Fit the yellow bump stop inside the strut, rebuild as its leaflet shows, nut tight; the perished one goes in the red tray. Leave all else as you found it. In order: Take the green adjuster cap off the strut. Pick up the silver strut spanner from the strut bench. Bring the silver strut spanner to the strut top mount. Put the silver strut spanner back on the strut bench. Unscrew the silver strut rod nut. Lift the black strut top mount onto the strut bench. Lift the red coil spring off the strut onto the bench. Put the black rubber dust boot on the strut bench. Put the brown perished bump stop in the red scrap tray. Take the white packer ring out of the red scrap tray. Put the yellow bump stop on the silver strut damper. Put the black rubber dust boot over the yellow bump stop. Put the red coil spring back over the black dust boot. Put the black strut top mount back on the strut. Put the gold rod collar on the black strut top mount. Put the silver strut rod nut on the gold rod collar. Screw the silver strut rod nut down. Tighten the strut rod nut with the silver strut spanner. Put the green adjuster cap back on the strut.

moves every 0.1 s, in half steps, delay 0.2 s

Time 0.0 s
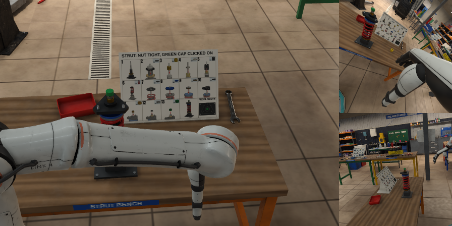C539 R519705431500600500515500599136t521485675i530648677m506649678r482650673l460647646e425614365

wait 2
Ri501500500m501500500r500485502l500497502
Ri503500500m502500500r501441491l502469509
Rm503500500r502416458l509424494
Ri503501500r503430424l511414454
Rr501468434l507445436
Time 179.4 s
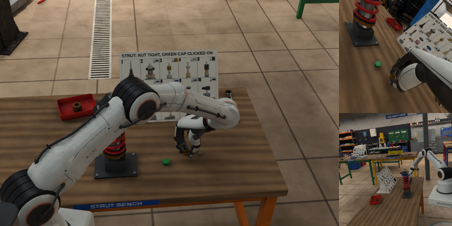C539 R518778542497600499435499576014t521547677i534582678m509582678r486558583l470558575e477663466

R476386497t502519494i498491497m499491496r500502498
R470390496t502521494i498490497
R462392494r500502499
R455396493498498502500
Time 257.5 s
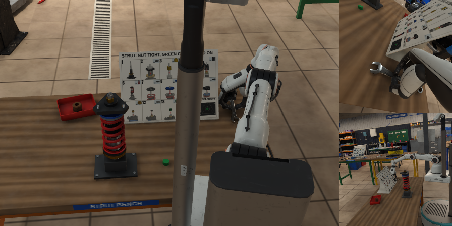C539 R574790619506600493401507508005t525547656i526582657m509564589r486561579l468559572e576695531

Rt500494500i499509500m500498507r500499502l500499502
Rt500496500m500497510r500497509l501497508
Rt500498499m499499512r500498506l501498505
Rm499500509r500499504l502498508
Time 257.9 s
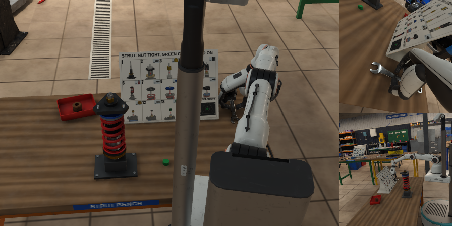C539 R573790619506600493401507508012t525542655i525588657m509562593r486560581l468558573e576695531

Rr500498505l501499506
Rt500501500m500500503r500497505
Rm500500502r500498504
Rr500500503
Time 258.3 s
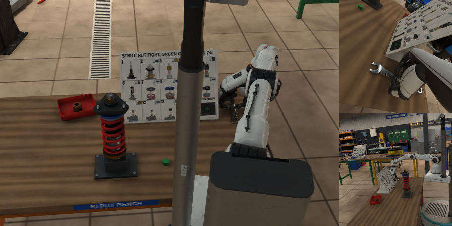C539 R573790619506600493401507508014t524541654i525592657m509562604r486557589l470555583e576695531

hold
Rr500501502
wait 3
R498498498
R496498497
hold
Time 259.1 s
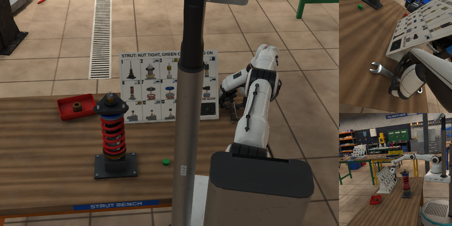C539 R573790619506600493401507508013t524542655i525592657m509561605r486557594l470555584e576695531

hold
hold
R500480498
R502458498
R515432499
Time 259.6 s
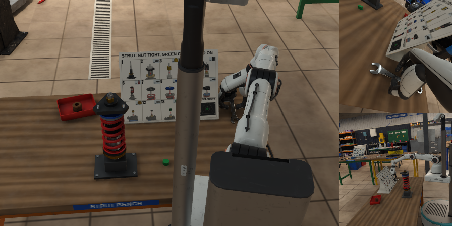C539 R573790619506600493401507508013t524542655i525592657m509561605r486557594l470555584e576694531

R524422493
R522438474500502500500
R511464455
R505480446500502502500
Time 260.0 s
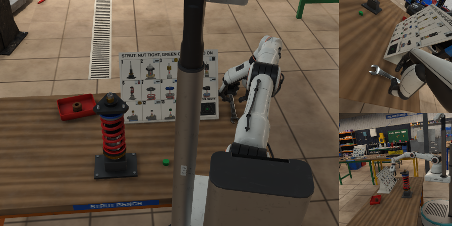C539 R576778619506600494401507508013t524542655i525592657m509561605r486557594l470555584e576687530

R506480440500504502500
R508480424
R505480409500506502500
R496482399500506502500
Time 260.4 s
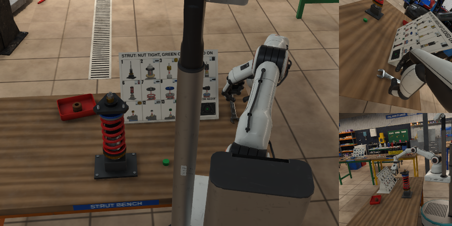C539 R578772609506600494401506510013t524542655i525592657m509561605r486557594l470555584e577668523

R489484398500506502500
R475484395498508502500
R464486397497508504500
R450488406499508504500
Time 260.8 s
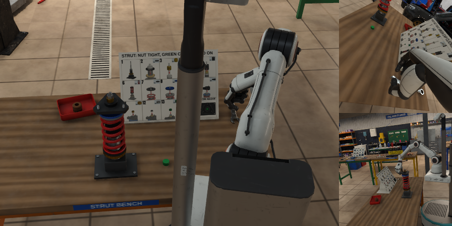C539 R577769588505600495401506514013t524542655i525592657m509561605r486557594l470555584e576647510

R438492416499508504500
R423496427500508502500
R415500435500508502500
R411500445499506504500
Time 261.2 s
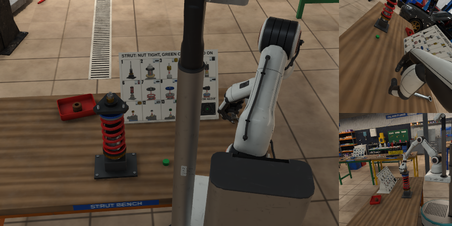C539 R567767568503600496402504521013t524542655i525592657m509561605r486557594l470555584e571633497

R407500448499506504500
R405502454499506504500
R403504455501508504500
R401504455501508504500
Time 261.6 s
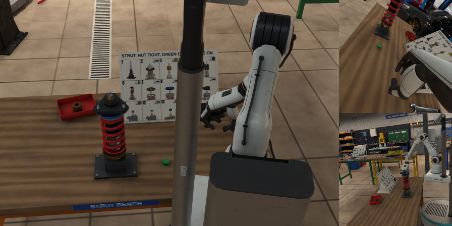C539 R547767555502600496404503526013t524542655i525592657m509561605r486557594l470555584e562625488

R405502456503506505500
R403500455503506505500
R401500455503508505500
R405502458501508504500
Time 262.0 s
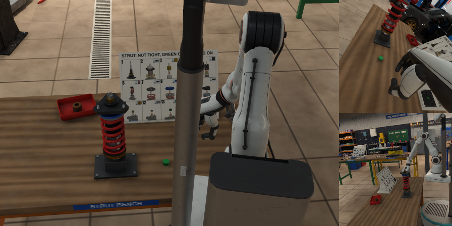C539 R526768546500600496405502532013t524542655i525592657m509561605r486557594l470555584e554621481

R416502462501506504500
R433500470503504505500
R453498480503504505500
R475498493
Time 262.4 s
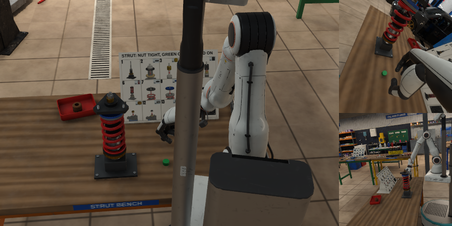C539 R505769537499600497407501537013t524542655i525592657m509561605r486557594l470555584e547619475

hold
hold
hold
hold
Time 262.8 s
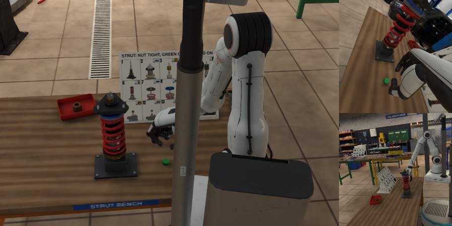C539 R499769535498600498408499538013t524542655i525592657m509561605r486557594l470555584e545619473

R500498498
Rt500499501i499502502m500500501
Rt500490511i499513513m499502513
Rt499470521i500532521m498519547
Rt500458520i505546516m499560567
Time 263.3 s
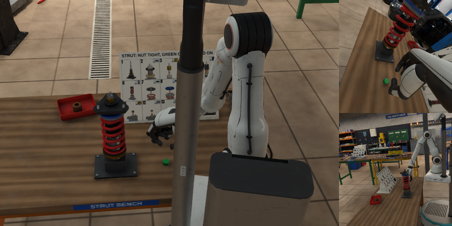C539 R499769534498600498408498538014t524542655i525592657m509561605r486557594l470555584e545619474

Rt498457509i507536506m499579554
Rt498471500i508518500m501557525
Ri505506500m502530503
Ri503505499m502514499
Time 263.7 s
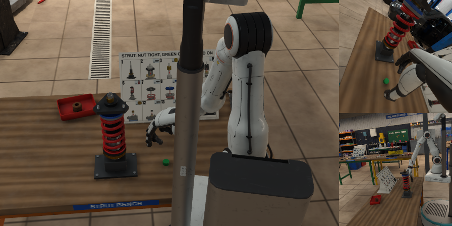C539 R499769535498600498408498538107t524499678i528639678m507615675r486557594l470555584e545619474

hold
hold
Rm500501500
hold
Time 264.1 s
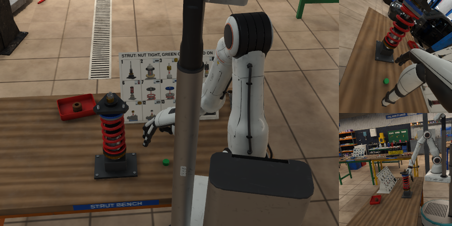C539 R499769535497600498408498538136t522485675i533647677m509648678r486557594l470555584e545619474

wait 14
R500508498t499509501i500492501m500494500
R500520498t499515501i500486501m500489500
R500524498t499515501i500486501m500488500
R500524500t500512500i500488500m500488500
